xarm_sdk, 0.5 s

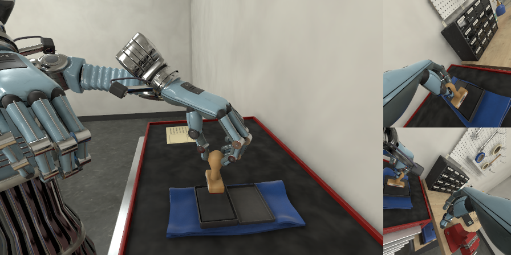R 557 -11 1154, 0 0 -100, 100 0 0, 39, tips 16 62 127, 25 117 127, 7 118 127, -11 118 122, -28 120 107. L 659 221 1088, 3 1 -100, -96 -28 -4, 23, tips 17 -69 128, 25 -109 128, 6 -108 128, -11 -99 122, -27 -102 106. Camera 867 -100 1305, -59 71 -39, 77 63 -2
right.set_servo_cartesian([557.0, -11.4, 1153.8, -179.9, 0.0, 90.3])
right.set_gripper_position(308)
right.move_thumb(16.3, 61.8, 127.0)
right.move_index(24.6, 117.2, 127.2)
right.move_middle(6.5, 117.6, 127.1)
right.move_ring(-11.2, 118.2, 122.4)
right.move_little(-27.8, 120.2, 106.6)
left.set_servo_cartesian([658.7, 221.2, 1088.3, -177.9, 0.1, -73.7])
left.set_gripper_position(182)
left.move_thumb(16.7, -68.9, 127.7)
left.move_index(25.4, -109.0, 128.3)
left.move_middle(6.2, -108.2, 128.5)
left.move_ring(-11.1, -99.4, 122.2)
left.move_little(-27.3, -102.0, 106.1)

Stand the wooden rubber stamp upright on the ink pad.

right.set_servo_cartesian([556.7, -10.5, 1153.9, -179.9, 0.0, 90.3])
right.move_thumb(16.6, 61.1, 127.4)
right.move_index(25.1, 117.7, 127.8)
right.move_middle(6.5, 117.7, 127.0)
right.move_ring(-11.2, 118.4, 122.5)
right.move_little(-27.8, 120.4, 106.5)
left.set_servo_cartesian([663.9, 211.2, 1057.9, -177.4, -0.2, -73.7])
left.set_gripper_position(65)
left.move_thumb(17.6, -82.8, 123.3)
left.move_index(23.6, -98.9, 126.3)
left.move_middle(6.2, -101.2, 126.5)
left.move_ring(-11.1, -99.2, 122.2)
left.move_little(-27.2, -101.8, 106.0)
